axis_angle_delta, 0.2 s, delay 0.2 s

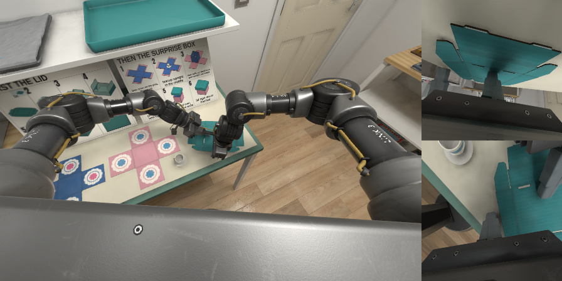R 418 10 25, 0 24 -97, 100 0 0, 0. L 526 43 23, 1 -72 -70, 100 1 1, 0. Base. Head 3 59. Camera 116 4 635, 52 3 -85, 6 -100 0

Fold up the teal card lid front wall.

right position: 1.7 0.0 0.9; rotation: 0.28 0.94 -0.19 0.1
left position: -0.1 0.1 -0.9; rotation: 0.91 0.42 -0.02 1.1
base: 0.0 0.0 0.0
head: -0.1 0.0
